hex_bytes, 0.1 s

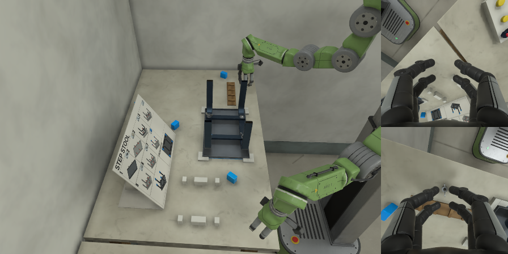R 281 960 1300, 0 100 0, 23 0 -97, 17, tips 18 -17 147, 18 16 146, -18 17 146, -18 -16 146. L 208 871 402, -12 99 12, -72 0 -69, 37, tips 18 26 146, 18 -27 146, -18 -26 146, -18 27 146. Base. Camera 1874, -3 71 70, 100 4 0

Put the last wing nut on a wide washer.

7F08078657FD80481DD2B800800800800800800800800800800800800800800800800800800B52800800800800800800800800800800800800800800800
